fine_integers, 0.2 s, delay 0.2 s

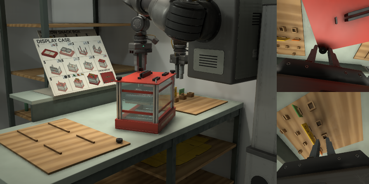R 642 -318 147, 0 0 -100, -100 0 0, 20. L 609 -13 227, 0 0 -100, -4 100 0, 34. Base. Camera -587 957 454, 76 -61 -22, -63 -78 0
64234,-31791,14683,22197,-22226,-5,2025,60861,-1295,22705,-705,31381,36,3446,0,0,0

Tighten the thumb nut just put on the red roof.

64246,-31774,14674,22194,-22224,-5,2025,60892,-1315,22675,-712,31384,39,0,-2,-1,1
